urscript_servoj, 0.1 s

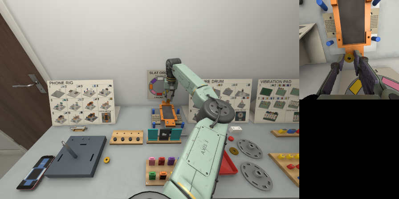R joints 45 100 -83 63 -84 101 -155, 847 -137 126, 0 0 -100, 10 100 0, 27. Torso joints 613. Base. Head 0 36. Camera 243 0 558, 81 0 -59, 0 -100 0
servoj([0.7767, 1.7501, -1.4482, 1.0993, -1.4656, 1.7583, -2.7027])
rq_move(198)
set_torso([0.613])
set_base([0.000, 0.000, 0.0000])
set_head([0.0009, 0.6284])

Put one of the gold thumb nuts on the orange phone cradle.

servoj([0.7783, 1.7569, -1.4636, 1.1019, -1.4533, 1.7481, -2.2485])
rq_move(214)
set_base([0.000, 0.000, 0.0001])
set_head([0.0024, 0.6287])
